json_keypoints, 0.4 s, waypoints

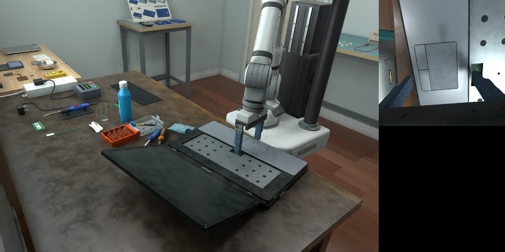R 319 182 38, 1 0 -100, 98 20 1, 104. Base. Camera 945 730 546, -50 -71 -49, -82 57 2
{"arm": {"points": [317.3, 181.4, 158.1, 258.2, 169.4, 37.2, 379.8, 194.0, 39.0]}, "base": [0.0, 0.0, 0.000]}

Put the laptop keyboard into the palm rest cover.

{"arm": {"points": [321.1, 177.4, 175.8, 260.4, 165.4, 55.7, 382.0, 190.0, 55.9]}, "base": [0.1, 0.0, 0.000]}
